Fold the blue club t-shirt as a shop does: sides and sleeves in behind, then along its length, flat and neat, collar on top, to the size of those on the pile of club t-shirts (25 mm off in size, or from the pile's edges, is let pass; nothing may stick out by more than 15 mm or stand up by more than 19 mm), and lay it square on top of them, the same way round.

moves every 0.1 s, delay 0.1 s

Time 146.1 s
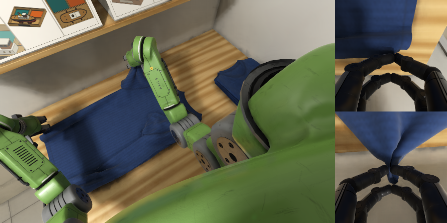C563 R464638393467574558413500451000t518490644i518506643m482505642r482495642e520632300 L368658316478590538413500450000t518509645i518498642m482495643r482505642e430634243

R516492474 L507493490501500501500
R516494473 L507494490
R515496474 L506496490501500501500
R514498476 L505497490
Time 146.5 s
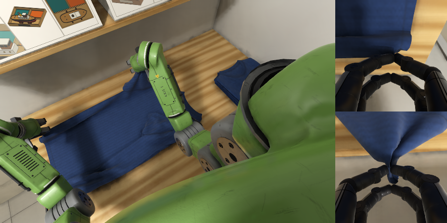C562 R470636382467574558413500451000t518490644i518506643m482505642r482495642e524634293 L370656313478589539413500450000t518509645i518498642m482495643r482505642e433635240

R514499477 L506498490501500500500
R514499477 L506499490501500500500
R514501477 L506500490501500501500
R514503478499500499500 L507501489
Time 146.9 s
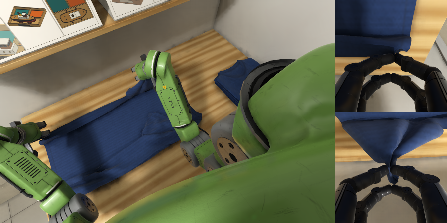C563 R476635372467574558413500451000t518490644i518506643m482505642r482495642e529637284 L372655309477588541413500450000t518509645i518498642m482495643r482505642e436636236

R513506479 L507503489
R513509479499500499500 L506505489501500500500
R512512480 L506505489
R512513481499500499500 L506506489501500501500
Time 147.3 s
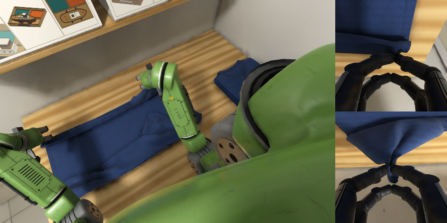C562 R481638363468575557413500451000t518490644i518506643m482505642r482495642e534638275 L374656304476588542413500450000t518509645i518498642m482495643r482505642e439638232

R512513482 L506506490
R511513483499500500500 L505506490501500501500
R510513484498500499500 L505506491
R509512485 L504506493501500500500
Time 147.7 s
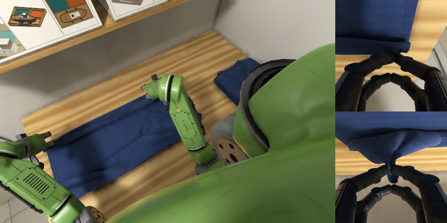C562 R486644355468576557413500451000t518490644i518506643m482505642r482495642e540639266 L377659300475587543413500450000t518509645i518498642m482495643r482505642e444639228

R509513485 L504506493501500501500
R508514486499500500500 L504506493502500501500
R508513487499500500500 L503506493
R508514488499499499500 L503506494
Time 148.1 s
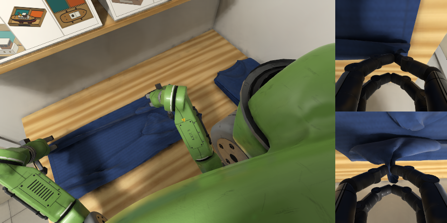C562 R489650349469577555413500451000t518490644i518506643m482505642r482495642e546639258 L378662297474586545413500450000t518509645i518498642m482495643r482505642e448640224

R507514489 L503507494501500501500
R506514490499500500500 L502507495
R504509494
L501500499
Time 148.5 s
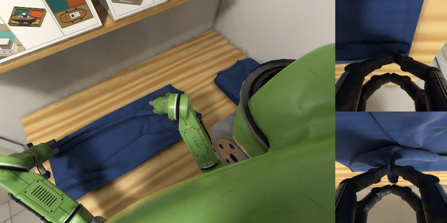C562 R492656344469578554413500450000t518490644i518506643m482505642r482495642e550638251 L379665295474585546413500450000t518509645i518498642m482495643r482505642e451641222

hold
hold
hold
hold
R503500495 L500500498
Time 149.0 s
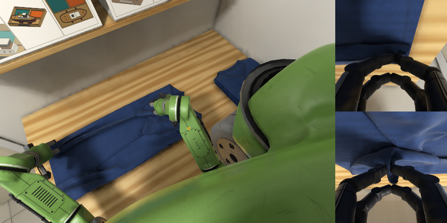C562 R493657344469579554413500450000t518490644i518506643m482505642r482495642e550638250 L379665295474585546413500450000t518509645i518498642m482495643r482505642e451641221

R505501492 L501501498
R505501491 L501501498
R505502491
R505503492 L501501499
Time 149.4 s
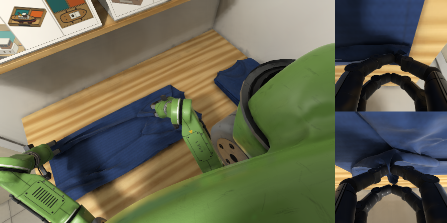C562 R494658341469578554413500450000t518490644i518506643m482505642r482495642e552637248 L379666295474585546413500450000t518509645i518498642m482495643r482505642e451641221

R504503493 L501501499
R503504494 L501501498
R503505495
R504505495 L500501499
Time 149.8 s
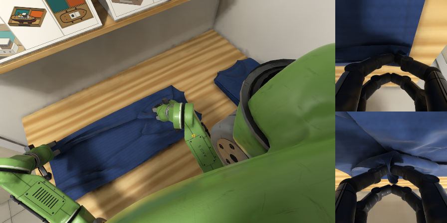C562 R496659338469578554413500450000t518490644i518506643m482505642r482495642e555636244 L379666294474585546413500450000t518509645i518498642m482495643r482505642e452641221

R503505495 L500501499
R502506496 L501501498
R502506497 L501501498
R502504497
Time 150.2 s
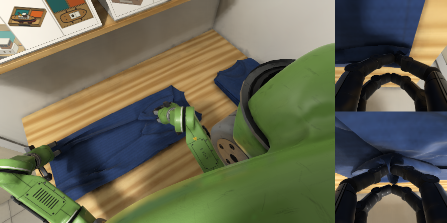C562 R497662336469578554413500450000t518490644i518506643m482505642r482495642e557635241 L379667294474585546413500450000t518509645i518498642m482495643r482505642e452641220

hold
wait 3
R500500500
R500500501 L500500500
hold
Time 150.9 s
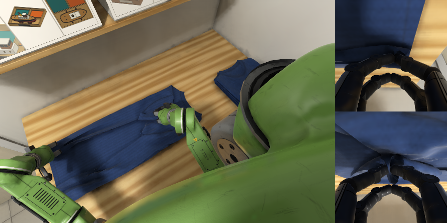C562 R497663336469578554413500450000t518490644i518506643m482505642r482495642e557634241 L379667294474585546413500450000t518509645i518498642m482495643r482505642e452641220

hold
hold
R503500496 L501500499
R505501493 L502500498
R504501492
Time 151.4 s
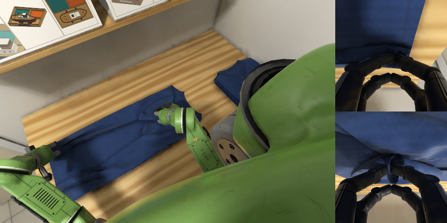C562 R497663336469579554413500450000t518490644i518506643m482505642r482495642e557634240 L379667294474585546413500450000t518509645i518498642m482495643r482505642e452641220

R503500494i500469480m500472482r500528482 L501500498
Rt500517492i500477487m500479489r500521489 Lt500481490i500519489m500522488r500478488
R501500499t500504499i500495498m500497499r500503499 L500500499t500495498i500502500m500505499r500496499
Rt500492502i500511503m500513504r500487504 Lt500509501i500485504m500488503r500513503
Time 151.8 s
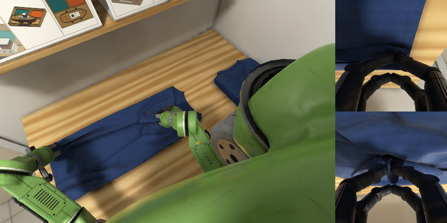C562 R498663333469578554413500450000t518490644i518506643m482505643r482495643e559633238 L380667293474585546413500450000t518509645i518498642m482495643r482505643e453641220

Rt501490502i500514503m500514503r500486503 Lt500510501i500482505m500486503r500514503
Rt501490502i500515503 L500499499t500511501i500480505
Rt500496501i500507501m500506501r500494501 Li500486503
Ri500501500 Lt501504501
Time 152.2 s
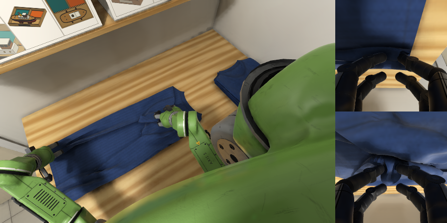C562 R498663333469579554413500450021t519481647i518518646m482517646r482483646e559633238 L380667293474585546413500450020t518518646i518482646m482483646r482517646e453641220

Rt500498500i500502500m500504501r500496501 L500500500t501506500i500492500m500496500r500504500
Rt500495500i500505500m500506500r500494500 Lt501509500i500491500m500494500r500506500
R501499499 L500500499t500508500
Ri500503500 Lt500506501i500495500
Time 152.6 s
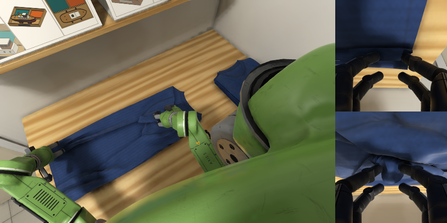C562 R498663333469579554413500450028t518478647i518522647m482522647r482478647e559633238 L379667293474585546413500450036t519524646i518472647m482478647r482521646e453641220

Li500499499m500502500r500499500
Lt500495499i500510498m500509498r500492498
Lt500487497i500519495m500517495r500483495
Lt500483495i500525493m500522492r500478492
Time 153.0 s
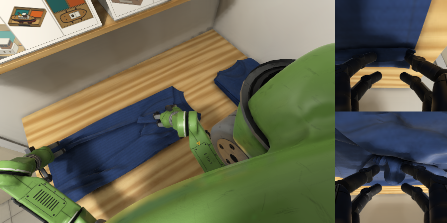C562 R499663333469579554413500450034t518475647i518525647m482525646r482475646e559632237 L379667293474585546413500450041t519527646i518470646m482478646r482522646e453641220

R500500500500500499500t500498500i500502500m500503500r500497500e501498501 Lt500489496i500517494m500515494r500485494
R500497499498500499500t500496500i500504500m500504500r500496500e498498504 L500497499t500499499i500504499m500502499r500498499e501499499
R501495499496500498500t500498500i500502500m500502500r500498500 L501494498499500499500t500506503i500492504m500491504r500509504e495502503
R502493499495500497500t500497500i500503500m500503500r500497500 L502493497496500498500t500514504i500481506m500479505r500521505e491502506
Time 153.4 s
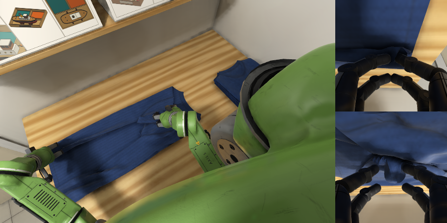C562 R498663333470579553413500450037t518473647i518527647m482527646r482473646e559633238 L379668293474585546413500450006t519513642i518491640m482494641r482507641e453641220

R501491499494500496500 L501491498495500497500t500508504i500488505m500485505r500515505e488499508
R501490500493500496500i500502500 L501490497495500497500t500509501i500488502m500486502r500514502
R501489500493500496500t500499500i500502500m500502500r500498500 L501489496494500497500t499504501i500496501m500495501r500505501
R502488500493500495500m500501500 L502488496494500496500t499509500i500493500m500493500r500507500
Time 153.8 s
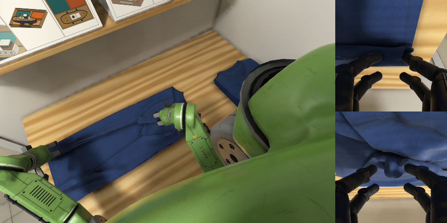C562 R499660332474585545413500450043t518470647i518529647m482530647r482471647e555635244 L380664291477588540413500450032t519524647i518476646m482476647r482524646e449641223

R502487500493500495500t500499500i500502500m500501500 L502486496494500496500t500506500i500497500m500497500r500502500
R502486500493500496500m500501500r500499500 L501485495494500497500t500507500i500496500m500496500r500504500
R502484501493500496500t500498500r500499500 L502484494495500497500t500505500i500497500m500497500r500503500
R502483501493500496500m500501500 L502483493495500497500
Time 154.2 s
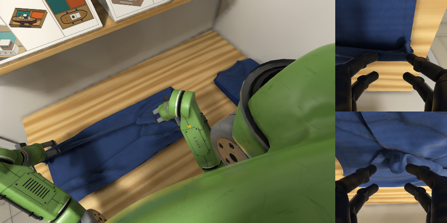C562 R500655332479591536413500450045t518469647i518531647m482531647r482469647e549635252 L381659289481593532413500450045t518532646i518471647m482470647r482529646e444639227

R502482501493500496500i500501500m500501500r500499500 L502482493494500496500t500504500i500498500m500498500r500502500
R503481501493500496500m500501500r500499500 L502481493494500496500t500502500
R503480501493500496500t500499500i500502500m500502500r500498500 L503479492494500497500t500502500i500498500m500499500r500501500
R503479502493500496500i500501500 L503478491494500497500m500499500
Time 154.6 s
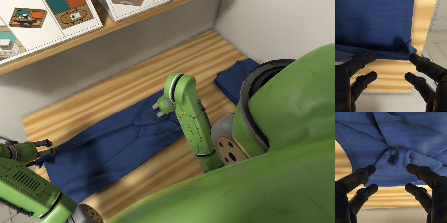C562 R501648333484595528413500450048t518468647i518532647m482531646r482469647e543631261 L382652287485595526413500450051t518535646i518468647m482468647r482532646e440634230

R503479502494500496500m500501500 L503478491495500497500t500500501i500499500
R502485501 L502486494
L501494498t500499500
R500499499500500500500
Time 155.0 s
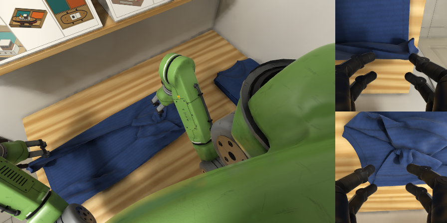C562 R502639333490598518413500450049t518467647i518533647m482533646r482467646e540620266 L383643283490598518413500450052t518535647i518467647m482467647r482532646e439624231

Lt501499500
hold
hold
hold
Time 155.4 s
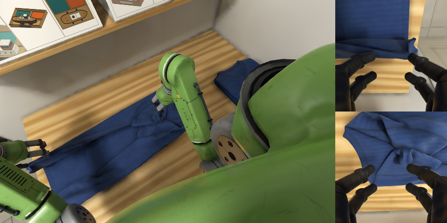C562 R502639333490598518413500450049t518467647i518533647m482533646r482467646e540620266 L383643283489598518413500450051t519534647i518467647m482467647r482532646e440624231

hold
Lt499500500
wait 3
L498500506t500504500i500496500m500496500r500504500
L496501513501500501500t500503500i500497500m500497500r500503500
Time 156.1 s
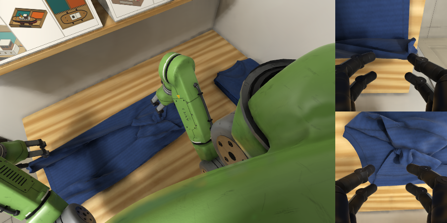C562 R502639333490598518413500450049t518467647i518533647m482533646r482467646e540620266 L383643283489598518413500450050t518533647i518467647m482467647r482533646e439624231

R501500500 L495501515502500501500t500508500i500493500m500493500r500507500
Re502492496 L496501515503500501500t500503500i500498500m500498500r500503500
L496502514503500502500t500506500i500493500m500493500r500507500
L496502514t500502500i500497500m500497500r500503500
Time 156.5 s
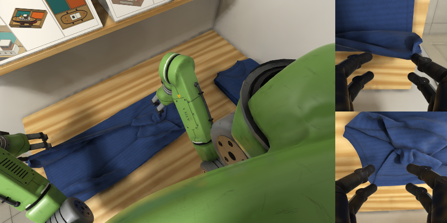C562 R502640333490598518413500450049t518467647i518533647m482533646r482467646e541619265 L380644290488597521413500450061t518539647i518462647m482462647r482538646e436626234

L496503514502500501500t500507500i500492500m500492500r500508500
L496503514503500501500t500502500i500498500m500498500r500503500
L496503513503500502500t500507500i500493500m500493500r500507500
L496504513502500502500t500503500i500497500m500497500r500502500
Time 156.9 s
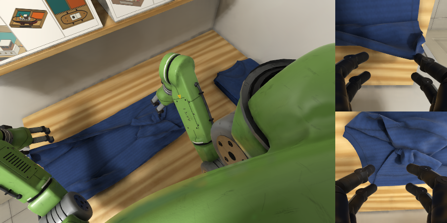C562 R502640333490598518413500450049t518467647i518533647m482533646r482467646e541618265 L378646297486596524413500450072t518544647i518456647m482456647r482544647e433629238

L497505512503500502500t500508500i500492500m500492500r500507500
L497505512503500502500t500503500i500497500m500497500r500503500
L496506512503500502500t500507500i500493500m500493500r500507500
L496507512t500502500i500498500m500498500r500502500
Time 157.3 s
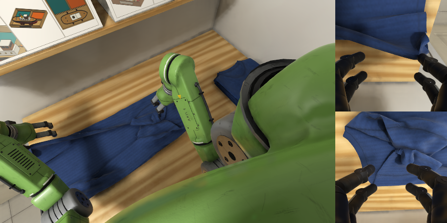C562 R502639333490598518413500450049t518467647i518533647m482533646r482467646e541618264 L376649303484595527413500450084t518550647i518450647m482450647r482550647e432631240

L497507512503500502500t500507500i500493500m500493500r500507500
L497507512503500502500t500501500i500499500m500499500r500502500
L497508511503500502500t500506500i500494500m500494500r500507500
L497508510t500508500i500492500m500492500r500508500
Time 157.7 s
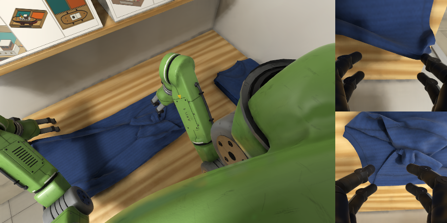C562 R502640333490598518413500450049t518467647i518533647m482533646r482467646e541618264 L375652309482594531413500450093t518554647i518445647m482445647r482555647e432633242

L499505505502500501500
hold
hold
hold
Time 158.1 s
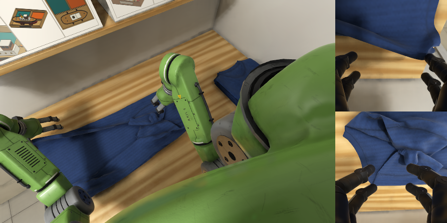C562 R502640333490598518413500450049t518467647i518533647m482533646r482467646e541618264 L374654311481593532413500450109t518562647i518438647m482438647r482562647e432634242

hold
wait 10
L501499499t500499500
L504499492t500496500i500504500m500503500r500496500
L507500485t500495500
